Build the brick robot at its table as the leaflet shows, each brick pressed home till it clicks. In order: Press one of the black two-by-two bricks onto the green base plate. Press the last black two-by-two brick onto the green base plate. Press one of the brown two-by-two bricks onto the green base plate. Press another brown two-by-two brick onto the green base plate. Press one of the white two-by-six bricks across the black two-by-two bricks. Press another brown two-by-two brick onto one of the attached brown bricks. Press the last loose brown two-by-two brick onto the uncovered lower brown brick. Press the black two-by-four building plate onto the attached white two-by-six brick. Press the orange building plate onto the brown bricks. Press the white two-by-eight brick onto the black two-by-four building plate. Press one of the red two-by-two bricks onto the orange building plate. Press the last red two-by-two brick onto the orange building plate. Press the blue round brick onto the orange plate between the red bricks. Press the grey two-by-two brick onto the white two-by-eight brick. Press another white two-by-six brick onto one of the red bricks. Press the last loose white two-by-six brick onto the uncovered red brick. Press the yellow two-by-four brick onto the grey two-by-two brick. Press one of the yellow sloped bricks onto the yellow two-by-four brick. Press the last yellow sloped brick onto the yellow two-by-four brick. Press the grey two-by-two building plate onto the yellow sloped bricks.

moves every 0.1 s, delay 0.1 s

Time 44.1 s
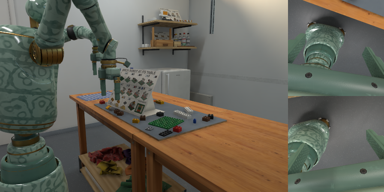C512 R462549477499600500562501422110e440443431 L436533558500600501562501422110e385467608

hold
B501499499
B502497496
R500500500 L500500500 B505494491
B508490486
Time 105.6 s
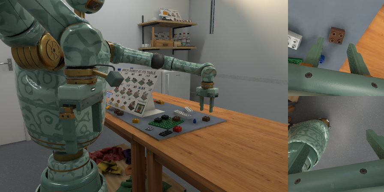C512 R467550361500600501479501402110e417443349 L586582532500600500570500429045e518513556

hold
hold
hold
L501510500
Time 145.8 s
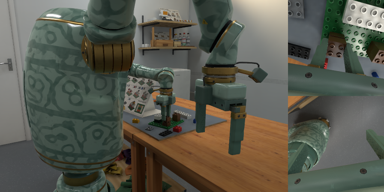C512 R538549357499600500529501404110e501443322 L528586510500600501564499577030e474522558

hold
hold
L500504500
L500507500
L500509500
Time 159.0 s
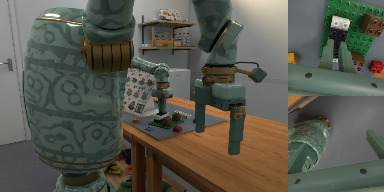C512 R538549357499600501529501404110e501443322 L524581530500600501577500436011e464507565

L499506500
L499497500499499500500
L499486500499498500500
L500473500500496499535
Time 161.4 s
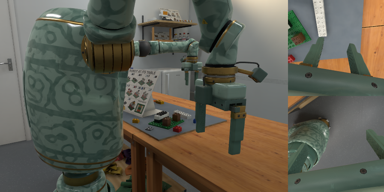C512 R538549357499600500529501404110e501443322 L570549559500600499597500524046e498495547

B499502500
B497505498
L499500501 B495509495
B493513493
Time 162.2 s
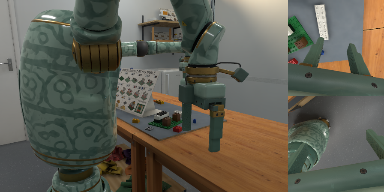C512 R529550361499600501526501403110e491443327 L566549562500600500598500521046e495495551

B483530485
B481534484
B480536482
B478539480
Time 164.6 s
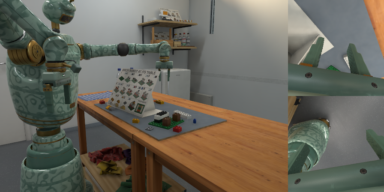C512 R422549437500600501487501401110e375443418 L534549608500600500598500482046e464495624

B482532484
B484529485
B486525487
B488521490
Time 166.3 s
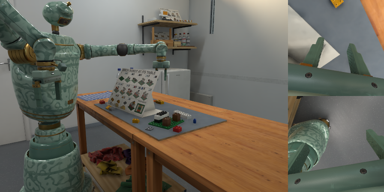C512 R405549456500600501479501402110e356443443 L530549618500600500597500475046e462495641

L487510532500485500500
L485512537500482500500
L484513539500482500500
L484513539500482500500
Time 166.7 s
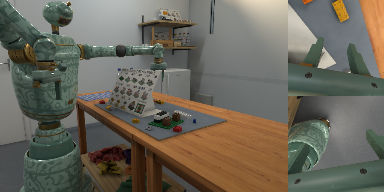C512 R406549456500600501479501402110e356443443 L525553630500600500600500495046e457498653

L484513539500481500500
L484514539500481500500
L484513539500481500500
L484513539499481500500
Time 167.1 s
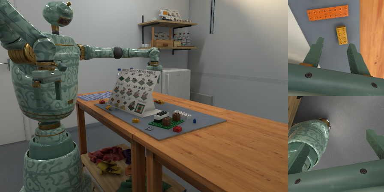C512 R406549456500600501479501402110e356443443 L519559647500600500597500522046e449501665

L485512536499483500500
L487511532500485501500
L489508526501488501500
L492506519500491500500
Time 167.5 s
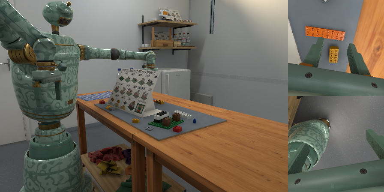C512 R405549456500600501479501402110e356443443 L513565662500600500589500546046e441503673

L495503511500495500500
hold
hold
hold
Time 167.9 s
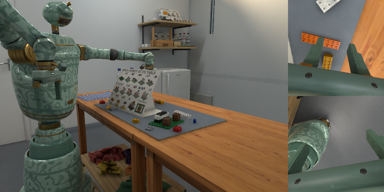C512 R405549456500600501479501402110e356443443 L511566668500600500584500554046e439504675

L500503497500508500500
L499506494500516500500
L499507492500519500500
L500506493500520500500
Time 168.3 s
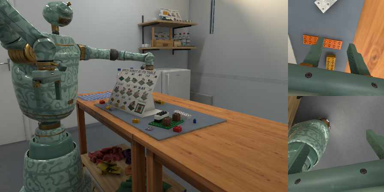C512 R406549456500600501479501402110e356443443 L511568666500600500590500544046e439504675

L500507493500520499500
L499507493500519499500
L499507493500519500500
L500507492500519500500
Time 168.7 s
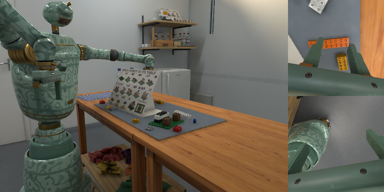C512 R406549456500600501479501402110e356443443 L511571663500600500599500516046e440505674

L500507492500519500500
L499506493500519500500
L499506493500519500500
L499507493500519500500
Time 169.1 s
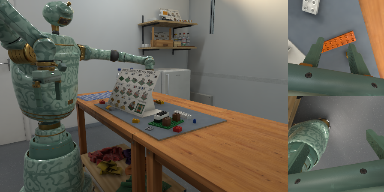C512 R406549456500600501479501402110e356443443 L511574660500600500599500487046e441506673

L499507493500520500500
L500507493500520500500
L500507493500519500500
L500507492500519499500
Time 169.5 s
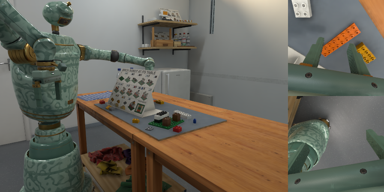C512 R406549456500600501479501402110e356443443 L510577657500600500591500459046e441507672

L499506492500519499500
L499506493500519500500
L500507493500519500500
L500507493500519500500
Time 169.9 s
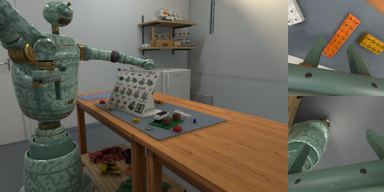C512 R405549456500600501479501402110e356443443 L510580654500600500576500435046e442508671

L499507493500519500500
L499506493500518500500
L500503496500511500500
L500501499500504500500
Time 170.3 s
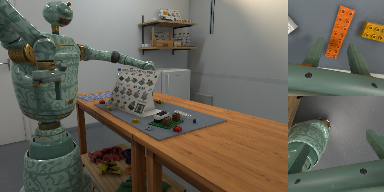C512 R406549456500600501479501402110e356443443 L510583651500600500555500416046e443509670

hold
hold
L500510499
L502520499500500499500
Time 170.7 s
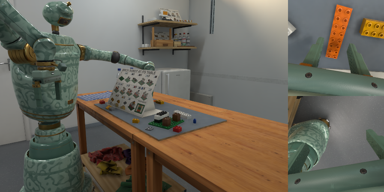C512 R406549456500600501479501402110e356443443 L510584651500600500552500414046e444509670

L502524500
L501521500
L500514500
L500507499
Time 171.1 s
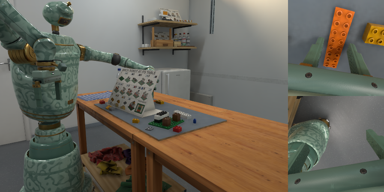C512 R406549456500600501479501402110e356443443 L511593650500600500551500414046e445513667

L499503500
hold
hold
L500499500499500500484
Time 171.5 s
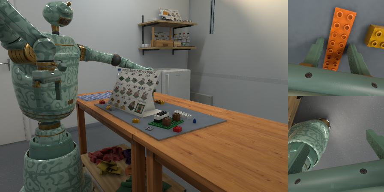C512 R406549456500600501479501402110e356443443 L511595650500600500551500414046e445514667

hold
hold
hold
L500500500501500500490
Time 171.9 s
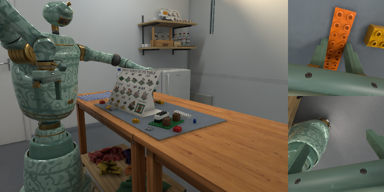C512 R406549456500600501479501402110e356443443 L511595650500600499551499414031e445514667

L500500500501500500490
L500500500500500500490
hold
hold
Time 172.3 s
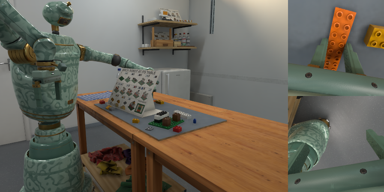C512 R406549456500600501479501402110e356443443 L511595650500600500551500414031e445514667

hold
hold
L499487500
L499474500
L500462500500501500500
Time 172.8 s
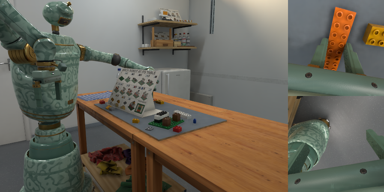C512 R406549456500600501479501402110e356443443 L511592650501600500551500414031e445513668

L500454499500502500500
L502449494500502501500
L505448489500502501500
L511452480500503500500
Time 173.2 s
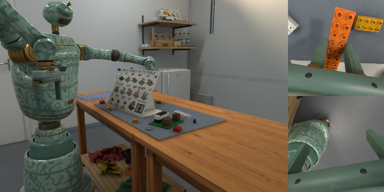C512 R405549456500600501479501402110e356443443 L512572649501600500550499413031e443505671

L516458472500503500500
L519469465
L521479460500502500500
L520488463500502500500
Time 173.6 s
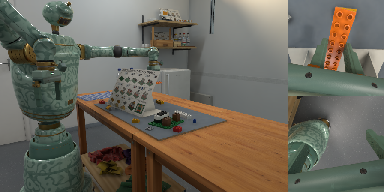C512 R406549456500600501479501402110e356443443 L519556636500600500547500412031e450498664

L516495471
L509498484500501499500
hold
hold
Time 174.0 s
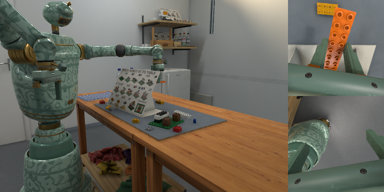C512 R406550456500600501479501402110e356443443 L524554626501600500545500411031e457497653

hold
hold
B501498501
L499500500 B503495502
B505492504
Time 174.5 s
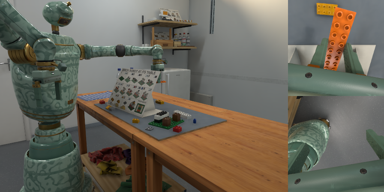C512 R406549456500600501480501402110e356443443 L524554626501600500545499411031e457497653

B507488506
B509484508
B511480510
B513477511
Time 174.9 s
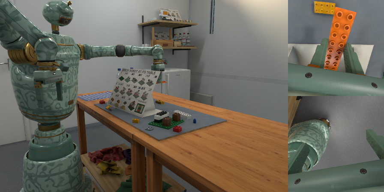C512 R409549451500600501481501402110e360443438 L525554623501600500546499411031e457497649

B515474513
B517471514
B519468516
B520465517
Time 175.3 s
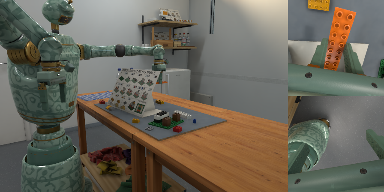C512 R417549441500600501485501401110e368443426 L526554618501600500550499413031e457497641

B522462518
B523460519
B524458521
B526456522
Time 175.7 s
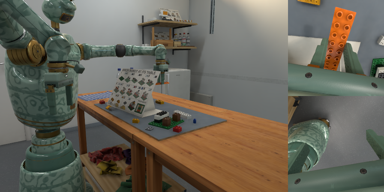C512 R430549427500600501490501400110e381443410 L529554609501600500554499416031e459497629

B527455522
B528454523
B528452523
B529451524
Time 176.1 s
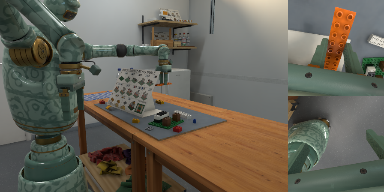C512 R446549412499600501497501400110e399443391 L533554600501600500560499420031e462497615

B529450524
B530450525
B530450525
B530450524
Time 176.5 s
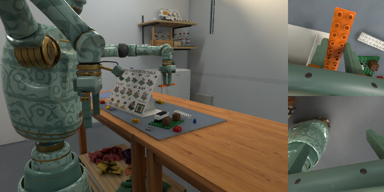C512 R465549396499600501504501400110e419443371 L538554589501600500565499424031e466497599

B529450524
B528451524
B528452524
B528454523
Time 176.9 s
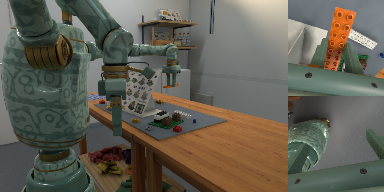C512 R485550381499600501511501401110e441443353 L544554579501600500571499429031e471497584

B527455522
B525456521
B524458520
B523461519
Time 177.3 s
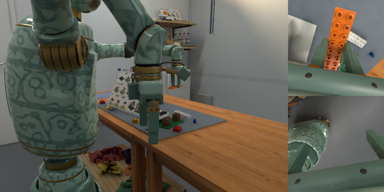C512 R504550369499600501518501402110e462443338 L550554571501600500575499434031e477497571

B522463518
B520466517
B518469515
B516472514
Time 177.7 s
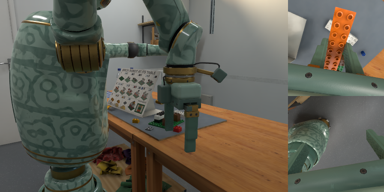C512 R521550360499600501523501403110e481443327 L555554564501600500579499438031e482497560

B515474512
B513477511
B511481509
B509485507
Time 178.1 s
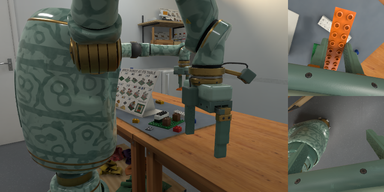C512 R532550354499600501527501404110e493443320 L559554559501600500581500441031e486497552

B506489506
B504492504
hold
hold
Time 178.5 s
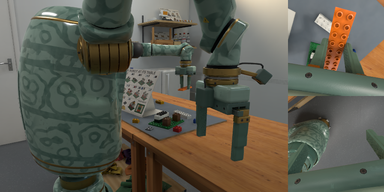C512 R537549351499600500529501404110e500443316 L561554557501600500582499443031e488497549

hold
L493504491
L487508479500501500500
L480513470500502500500
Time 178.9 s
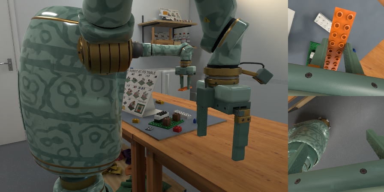C512 R538549351499600500529501404110e500443316 L560555556501600500582499443031e487497550

L475516464499502500500
L472519459499502500500
L471521456499503501500
L472522456
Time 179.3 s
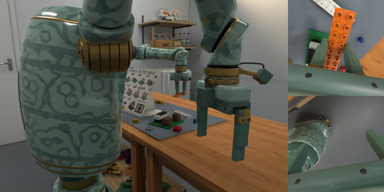C512 R537549351499600500529501404110e500443316 L550562541502600501580499440031e478501554

L473522459499502500500
L477523465499502500500
L481522473500502500500
L489521484
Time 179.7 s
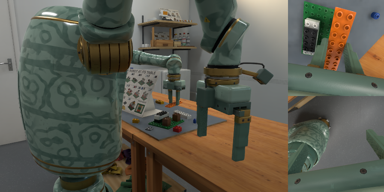C512 R537549351499600501529501404110e500443316 L539571524502600500578499438031e474505556

L495519492
L498512497
hold
hold
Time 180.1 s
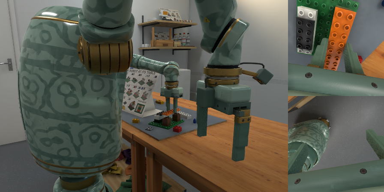C512 R538549351499600500529501404110e500443316 L536579520502600501578499437031e474509555

hold
L500504500499501501500
L500509500
L500509499
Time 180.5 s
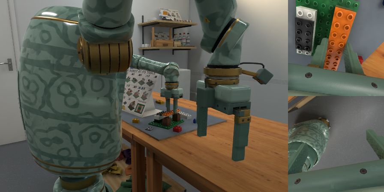C512 R537549351499600500529501404110e500443316 L536580520501600500577499436031e474509555

L500506499
L500504500
L500503500
hold
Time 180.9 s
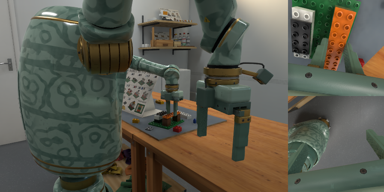C512 R537549351499600500529501404110e500443316 L536583519501600500577499436031e475511555

hold
L499505500
L499509500
L499512500
L499515500
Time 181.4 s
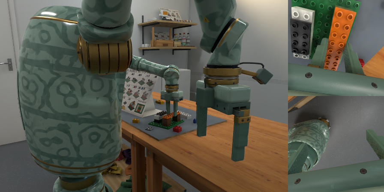C512 R537549351499600501529501404110e500443316 L536583519501600500577499436031e475511555

L499513500
hold
hold
L499506500
L499500500500500500515
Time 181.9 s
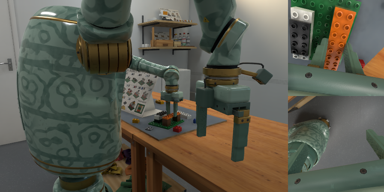C512 R537550351499600501529501404110e500443316 L536584519501600500577499436031e475511555

L499499500
L500498500
hold
L500498500
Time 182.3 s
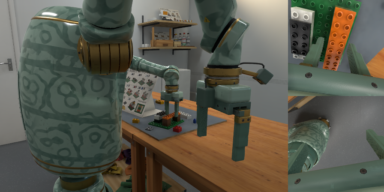C512 R537549351499600500529501404110e500443316 L536584519501600500577499436046e475511555

L500493500
L499488500
L499490500500500501500
hold
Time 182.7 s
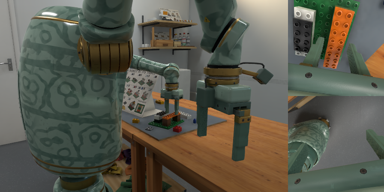C512 R537549351499600500529501404110e500443316 L536580519501600500577499436046e474510555

L500500501500500501500
hold
L500500500500500500465
hold
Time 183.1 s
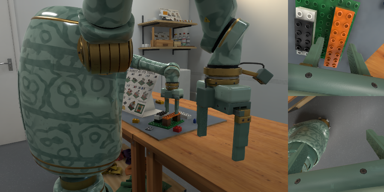C512 R538549351499600500529501404110e500443316 L536580520500600500577500436043e475509555

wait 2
L499500500
L499501500
L500504500
L500507500
